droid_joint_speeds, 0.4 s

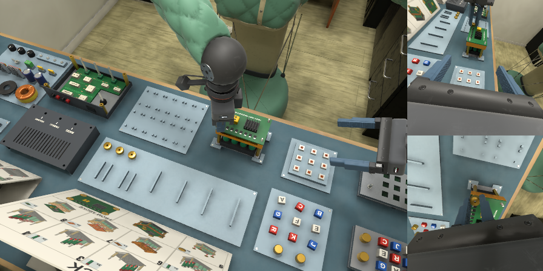R joints 127 9 -127 95 -51 62 129, 752 102 95, 0 1 -100, -91 -41 0, 20. L joints 77 73 -71 101 148 -68 108, 728 373 137, 0 -91 -41, -100 0 0, 96. Torso joints 460. Base. Camera 1134 222 698, -47 -21 -86, -38 93 -1

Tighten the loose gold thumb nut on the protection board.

[0.02, -0.02, -0.03, 0.00, 0.04, -0.02, 0.18, 1.00, 0.00, 0.00, 0.00, 0.00, 0.00, 0.00, 0.00, 0.12, 0.000, 0.000, 0.000, 0.000]
